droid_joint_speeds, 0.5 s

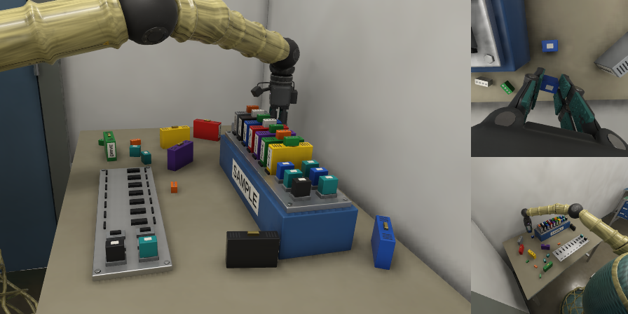R joints 107 -4 51 47 -49 -75 55, 954 116 74, 0 0 -100, 28 96 0, 29. Torso joints 555. Base. Camera 542 -950 435, 24 90 -37, 97 -24 5

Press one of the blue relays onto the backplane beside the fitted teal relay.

[0.27, 0.15, 0.05, 0.26, 0.04, -0.10, 0.26, 1.00, 0.000, 0.000, 0.000, 0.000]
